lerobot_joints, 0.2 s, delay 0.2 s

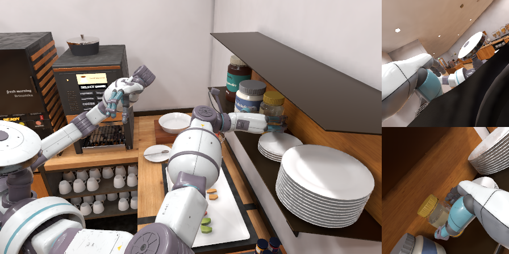R joints 13 116 25 107 41 -73 163, 710 -612 683, 98 -13 -17, -13 -99 0, 98, tips 22 -1 153, 29 117 155, 5 117 155. L joints 109 11 -49 79 164 -103 -52, 477 -72 606, -60 -22 -77, 73 26 -64, 100, tips 22 2 154, 30 -118 155, 6 -118 155. Torso joints 511. Camera -111 -856 1110, 70 50 -51, 58 -81 1
{"right_j1.pos": 12.7, "right_j2.pos": 116.1, "right_j3.pos": 24.9, "right_j4.pos": 107.1, "right_j5.pos": 41.5, "right_j6.pos": -72.8, "right_j7.pos": 163.0, "right_grip.pos": 82, "right_thumb_x.pos": 21.5, "right_thumb_y.pos": -0.8, "right_thumb_z.pos": 153.3, "right_index_x.pos": 29.5, "right_index_y.pos": 117.1, "right_index_z.pos": 154.7, "right_middle_x.pos": 5.4, "right_middle_y.pos": 117.3, "right_middle_z.pos": 154.8, "left_j1.pos": 108.6, "left_j2.pos": 11.3, "left_j3.pos": -49.0, "left_j4.pos": 79.1, "left_j5.pos": 163.9, "left_j6.pos": -102.8, "left_j7.pos": -51.8, "left_grip.pos": 84, "left_thumb_x.pos": 21.6, "left_thumb_y.pos": 2.0, "left_thumb_z.pos": 153.5, "left_index_x.pos": 30.0, "left_index_y.pos": -117.6, "left_index_z.pos": 154.8, "left_middle_x.pos": 5.9, "left_middle_y.pos": -118.3, "left_middle_z.pos": 154.6, "t1.pos": 510.9}

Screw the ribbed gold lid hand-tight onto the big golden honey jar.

{"right_j1.pos": 22.1, "right_j2.pos": 110.1, "right_j3.pos": 23.4, "right_j4.pos": 114.6, "right_j5.pos": 41.8, "right_j6.pos": -78.5, "right_j7.pos": 157.8, "right_grip.pos": 84, "right_thumb_x.pos": 21.5, "right_thumb_y.pos": -1.6, "right_thumb_z.pos": 153.3, "right_index_x.pos": 29.4, "right_index_y.pos": 117.5, "right_index_z.pos": 154.7, "right_middle_x.pos": 5.4, "right_middle_y.pos": 118.0, "right_middle_z.pos": 154.8, "left_j1.pos": 108.6, "left_j2.pos": 11.3, "left_j3.pos": -49.0, "left_j4.pos": 79.1, "left_j5.pos": 163.9, "left_j6.pos": -102.8, "left_j7.pos": -51.8, "left_grip.pos": 84, "left_thumb_x.pos": 22.0, "left_thumb_y.pos": 2.1, "left_thumb_z.pos": 153.4, "left_index_x.pos": 29.9, "left_index_y.pos": -118.3, "left_index_z.pos": 154.8, "left_middle_x.pos": 5.9, "left_middle_y.pos": -118.1, "left_middle_z.pos": 154.6, "t1.pos": 510.9}
